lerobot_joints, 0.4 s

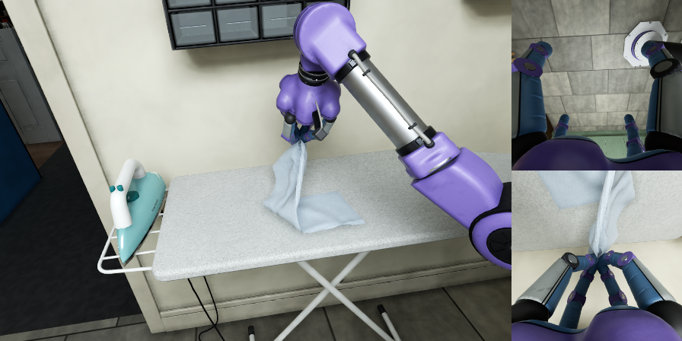R joints 39 0 93 33 -139 45, 715 -341 1051, 36 -32 -88, 93 2 37, 0, tips 0 -10 178, 14 4 178, 1 10 180, -9 1 180. L joints -13 129 122 -81 70 -80, 444 405 1080, 0 0 -100, 0 -100 0, 195, tips 0 110 179, 110 0 179, 0 -110 179, -110 0 179. Camera 360 209 1357, 58 -62 -52, -76 -65 -7
{"right_j1.pos": 38.9, "right_j2.pos": -0.4, "right_j3.pos": 92.5, "right_j4.pos": 32.7, "right_j5.pos": -138.7, "right_j6.pos": 45.1, "right_grip.pos": 0, "right_thumb_x.pos": 0.0, "right_thumb_y.pos": -9.6, "right_thumb_z.pos": 178.5, "right_index_x.pos": 13.6, "right_index_y.pos": 3.8, "right_index_z.pos": 178.0, "right_middle_x.pos": 1.2, "right_middle_y.pos": 9.8, "right_middle_z.pos": 180.1, "right_ring_x.pos": -9.0, "right_ring_y.pos": 0.6, "right_ring_z.pos": 180.4, "left_j1.pos": -12.7, "left_j2.pos": 128.8, "left_j3.pos": 122.1, "left_j4.pos": -81.3, "left_j5.pos": 69.6, "left_j6.pos": -80.4, "left_grip.pos": 100, "left_thumb_x.pos": 0.0, "left_thumb_y.pos": 109.8, "left_thumb_z.pos": 178.8, "left_index_x.pos": 109.9, "left_index_y.pos": 0.0, "left_index_z.pos": 178.8, "left_middle_x.pos": 0.0, "left_middle_y.pos": -109.9, "left_middle_z.pos": 178.8, "left_ring_x.pos": -109.9, "left_ring_y.pos": -0.1, "left_ring_z.pos": 178.8}

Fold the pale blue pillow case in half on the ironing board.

{"right_j1.pos": 34.7, "right_j2.pos": 6.1, "right_j3.pos": 98.4, "right_j4.pos": 42.1, "right_j5.pos": -142.5, "right_j6.pos": 56.6, "right_grip.pos": 0, "right_thumb_x.pos": 0.0, "right_thumb_y.pos": 4.9, "right_thumb_z.pos": 169.1, "right_index_x.pos": -6.8, "right_index_y.pos": 0.2, "right_index_z.pos": 165.6, "right_middle_x.pos": 0.1, "right_middle_y.pos": -15.2, "right_middle_z.pos": 163.9, "right_ring_x.pos": 16.4, "right_ring_y.pos": -0.1, "right_ring_z.pos": 163.1, "left_j1.pos": -12.8, "left_j2.pos": 128.9, "left_j3.pos": 122.1, "left_j4.pos": -81.2, "left_j5.pos": 69.5, "left_j6.pos": -80.4, "left_grip.pos": 100, "left_thumb_x.pos": 0.0, "left_thumb_y.pos": 109.8, "left_thumb_z.pos": 178.8, "left_index_x.pos": 109.9, "left_index_y.pos": 0.0, "left_index_z.pos": 178.8, "left_middle_x.pos": 0.0, "left_middle_y.pos": -109.9, "left_middle_z.pos": 178.8, "left_ring_x.pos": -109.9, "left_ring_y.pos": -0.1, "left_ring_z.pos": 178.8}
